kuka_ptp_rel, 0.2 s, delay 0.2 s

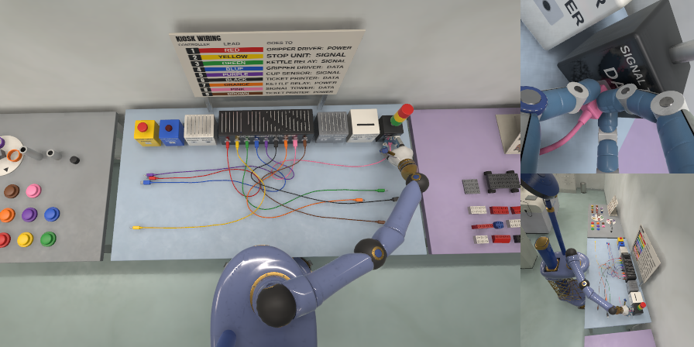R joints 73 104 92 37 -48 43 -6, 638 -504 57, 85 5 -53, 30 -86 40, 5, tips 0 -15 144, 0 -1 137, -13 8 144. Torso joints 589. Base. Camera 189 39 1264, 26 0 -97, -3 -100 0

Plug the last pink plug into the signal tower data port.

PTP_REL {A1 0.75, A2 -0.05, A3 -0.30, A4 1.16, A5 -0.15, A6 -0.33, A7 0.41}
GRIP(8.6)
SET_thumb({thumb_x 0.0, thumb_y -1.4, thumb_z -0.3})
SET_index({index_x 1.0, index_y 0.5, index_z -0.3})
SET_middle({middle_x -1.5, middle_y 1.0, middle_z 0.4})
SET_base({forward 0.2, left -0.1, turn_left 0.06})
